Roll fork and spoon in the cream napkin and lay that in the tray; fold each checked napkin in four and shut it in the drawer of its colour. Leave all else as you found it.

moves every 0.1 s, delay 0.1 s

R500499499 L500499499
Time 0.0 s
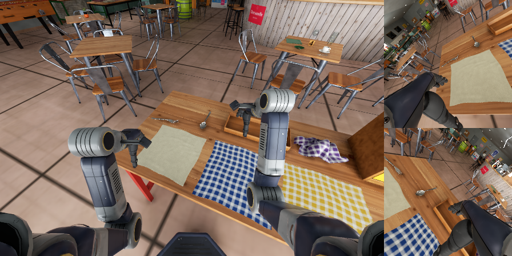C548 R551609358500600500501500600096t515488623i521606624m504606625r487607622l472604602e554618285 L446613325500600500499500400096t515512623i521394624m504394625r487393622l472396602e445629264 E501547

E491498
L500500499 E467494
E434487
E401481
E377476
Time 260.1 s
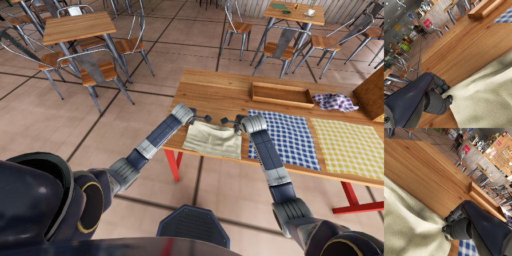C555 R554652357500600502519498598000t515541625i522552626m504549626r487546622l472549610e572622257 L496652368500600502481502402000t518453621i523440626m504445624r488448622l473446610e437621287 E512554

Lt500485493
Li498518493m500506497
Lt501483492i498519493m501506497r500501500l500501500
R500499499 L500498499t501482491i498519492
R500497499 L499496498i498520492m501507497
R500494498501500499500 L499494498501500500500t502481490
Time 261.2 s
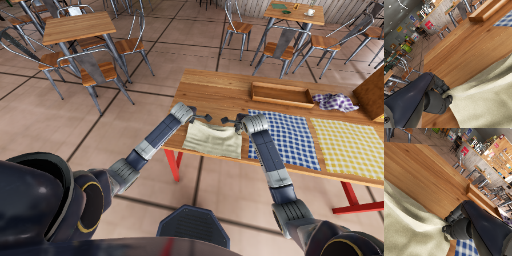C555 R554647356501600505519495598000t515541625i522552626m504549626r487546622l472549610e572623256 L496648367501600505481505402000t517453621i518439626m504446624r488449622l473447610e436621286 E512554

R500492497501500499500 L499492498502500500500t500489495i502516494m500504498
R500494497501500499500 L499494498t499495498i502513496m500502499
R499496498501500500500 L500496498
L500497499
R500499499
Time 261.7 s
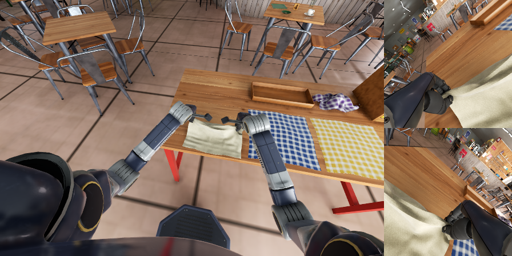C555 R554644355501600507519493598000t515541625i522552626m504549626r487546622l472549610e572623256 L496645367501600507481507402000t518454621i521440626m504446625r488449622l473447610e436621286 E512554

hold
hold
hold
hold
hold
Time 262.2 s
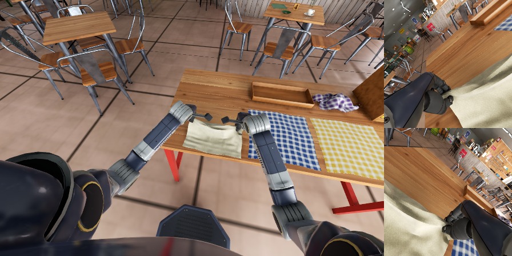C555 R554644355501600507519493598000t515541625i522552626m504549626r487546622l472549610e572623256 L496645367501600507481507402000t518454621i521440626m504446625r488449622l473447610e436621286 E512554

hold
hold
hold
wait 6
R500497499501500500500 L500497499501500500500
R500494499 L500494499
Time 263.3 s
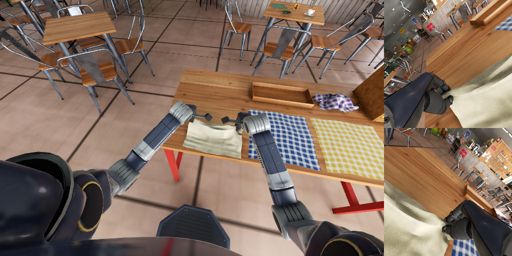C555 R554644355501600507519493598000t515541625i522552626m504549626r487546622l472549610e572623255 L496645367501600507481507402000t518454621i521440626m504446625r488449622l473447610e436621286 E512554

R500492499502500500500 L499492499502500499500
R500491499502500499500 L499491499502500499500
R500490499502500499500 L500490499502500499500
R499490499503500500500 L500490500502500500500
R499490499503500500500 L500490500503500500500
